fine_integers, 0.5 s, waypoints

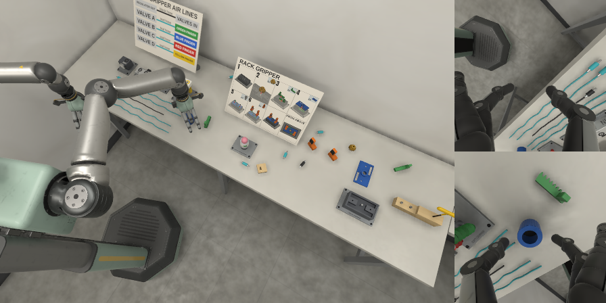R 614 -343 70, 0 0 -100, -84 -55 0, 73, tips 0 -46 145, 23 103 129, 0 44 147, -23 102 129. L 509 125 129, -2 1 -100, 97 24 -1, 54, tips 0 36 145, 23 -102 129, 0 -35 146, -23 -102 129. Base. Camera -6 -694 1178, 37 10 -92, 17 -98 -4
61448,-34318,7040,-27588,14966,-24,7265,0,-4605,14482,2303,10274,12873,0,4430,14683,-2303,10247,12906,50945,12516,12878,-19225,-24629,57,5371,0,3645,14453,2303,-10228,12928,0,-3496,14638,-2303,-10228,12929,0,0,0

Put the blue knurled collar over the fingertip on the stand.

61249,-34002,3903,-27594,14967,-15,5513,0,-3703,14484,2303,10200,12925,0,3491,14684,-2303,10180,12953,50958,12505,12867,-19220,-24625,49,5463,0,3751,14455,2303,-10246,12969,0,-3561,14640,-2303,-10245,12970,-4,4,4
